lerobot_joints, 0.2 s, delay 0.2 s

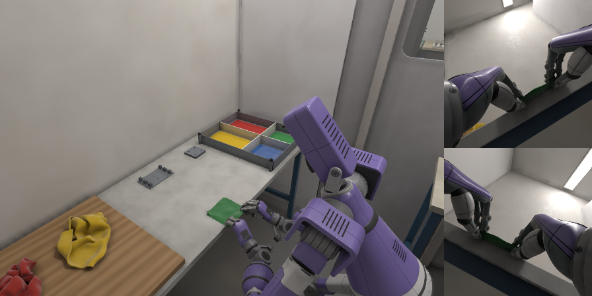R joints 35 29 -51 105 -115 -47 129, 489 -32 813, 93 29 -21, 20 6 98, 1, tips 16 36 126, 22 53 126, 4 51 127, -13 48 122. L joints 50 45 -70 114 -88 -55 118, 493 65 810, 89 -29 -36, -35 11 -93, 2, tips 15 -35 126, 22 -51 126, 3 -52 126, -13 -49 123. Torso joints 333. Base. Camera -26 795 1760, 52 -68 -52, -80 -60 -2
{"right_j1.pos": 34.6, "right_j2.pos": 29.1, "right_j3.pos": -51.1, "right_j4.pos": 104.8, "right_j5.pos": -115.2, "right_j6.pos": -46.7, "right_j7.pos": 128.8, "right_grip.pos": 1, "right_thumb_x.pos": 15.8, "right_thumb_y.pos": 35.9, "right_thumb_z.pos": 125.9, "right_index_x.pos": 22.2, "right_index_y.pos": 52.7, "right_index_z.pos": 126.4, "right_middle_x.pos": 4.3, "right_middle_y.pos": 51.4, "right_middle_z.pos": 126.9, "right_ring_x.pos": -13.1, "right_ring_y.pos": 48.1, "right_ring_z.pos": 122.2, "left_j1.pos": 50.4, "left_j2.pos": 45.0, "left_j3.pos": -70.4, "left_j4.pos": 113.6, "left_j5.pos": -87.7, "left_j6.pos": -55.4, "left_j7.pos": 117.9, "left_grip.pos": 2, "left_thumb_x.pos": 15.3, "left_thumb_y.pos": -34.6, "left_thumb_z.pos": 125.8, "left_index_x.pos": 21.9, "left_index_y.pos": -50.9, "left_index_z.pos": 125.8, "left_middle_x.pos": 3.1, "left_middle_y.pos": -51.6, "left_middle_z.pos": 126.3, "left_ring_x.pos": -12.9, "left_ring_y.pos": -48.7, "left_ring_z.pos": 122.7, "t1.pos": 333.1, "forward.pos": 0.0, "left.pos": 0.0, "turn_left.pos": 0.0}

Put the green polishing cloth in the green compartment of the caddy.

{"right_j1.pos": 30.2, "right_j2.pos": 26.0, "right_j3.pos": -40.2, "right_j4.pos": 116.4, "right_j5.pos": -90.0, "right_j6.pos": -29.3, "right_j7.pos": 102.4, "right_grip.pos": 1, "right_thumb_x.pos": 16.4, "right_thumb_y.pos": 54.9, "right_thumb_z.pos": 119.8, "right_index_x.pos": 20.4, "right_index_y.pos": 40.3, "right_index_z.pos": 122.2, "right_middle_x.pos": 4.8, "right_middle_y.pos": 44.0, "right_middle_z.pos": 123.0, "right_ring_x.pos": -12.8, "right_ring_y.pos": 47.5, "right_ring_z.pos": 121.6, "left_j1.pos": 52.3, "left_j2.pos": 46.2, "left_j3.pos": -67.7, "left_j4.pos": 118.5, "left_j5.pos": -78.2, "left_j6.pos": -52.0, "left_j7.pos": 110.4, "left_grip.pos": 0, "left_thumb_x.pos": 16.1, "left_thumb_y.pos": -53.0, "left_thumb_z.pos": 119.9, "left_index_x.pos": 20.3, "left_index_y.pos": -40.5, "left_index_z.pos": 121.9, "left_middle_x.pos": 3.9, "left_middle_y.pos": -46.0, "left_middle_z.pos": 123.6, "left_ring_x.pos": -12.6, "left_ring_y.pos": -47.1, "left_ring_z.pos": 122.0, "t1.pos": 333.2, "forward.pos": 0.1, "left.pos": 0.0, "turn_left.pos": 0.0}
